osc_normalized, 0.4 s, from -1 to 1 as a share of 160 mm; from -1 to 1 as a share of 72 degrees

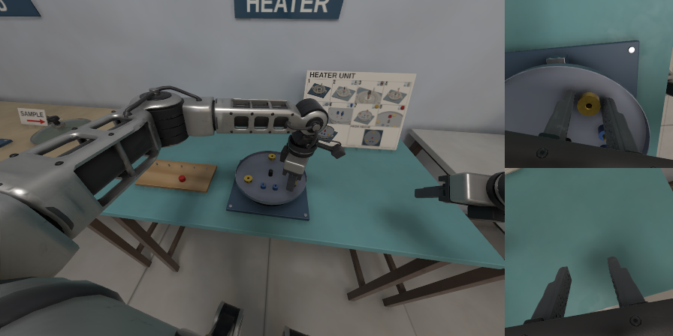R 450 -299 955, 57 4 -82, 6 -100 0, 45. L 469 5 879, 0 0 -100, -99 16 0, 34. Base. Head 17 44. Camera 119 24 1258, 69 21 -70, 29 -96 0

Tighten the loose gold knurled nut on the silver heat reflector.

[0.000, 0.000, 0.000, 0.000, 0.000, 0.000, 0.17, -0.002, -0.001, -0.005, -0.005, -0.001, 0.626, 0.39, 0.000, 0.000, 0.000, 0.000, 0.000]
